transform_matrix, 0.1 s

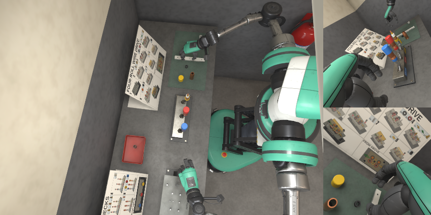R 475 -321 150, 1 1 -100, 100 0 1, 40, tips 14 19 125, 24 74 125, 6 74 125, -10 40 66, -21 39 59. L 418 304 208, 14 -38 -91, -32 86 -41, 37, tips 15 -21 124, 24 -73 125, 6 -73 125, -10 -41 66, -21 -40 59. Base. Camera 493 336 1281, 8 -28 -96, -99 -13 -5
right matrix: 0.000 1.000 0.008 0.475 1.000 0.000 0.008 -0.321 0.008 0.008 -1.000 0.150; gripper: 0.040; thumb: 0.014 0.019 0.125; index: 0.024 0.074 0.125; middle: 0.006 0.074 0.125; ring: -0.010 0.040 0.066; little: -0.021 0.039 0.059
left matrix: -0.938 -0.316 0.143 0.418 -0.347 0.858 -0.379 0.304 -0.003 -0.405 -0.914 0.208; gripper: 0.037; thumb: 0.015 -0.021 0.124; index: 0.024 -0.073 0.125; middle: 0.006 -0.073 0.125; ring: -0.010 -0.041 0.066; little: -0.021 -0.040 0.059
base: 0.000 0.000 0.000

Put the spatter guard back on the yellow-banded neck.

right matrix: 0.002 1.000 0.010 0.476 1.000 -0.002 0.008 -0.335 0.008 0.010 -1.000 0.113; gripper: 0.039; thumb: 0.015 0.019 0.125; ring: -0.010 0.041 0.065; little: -0.021 0.039 0.058
left ring: -0.010 -0.041 0.065; little: -0.021 -0.039 0.059
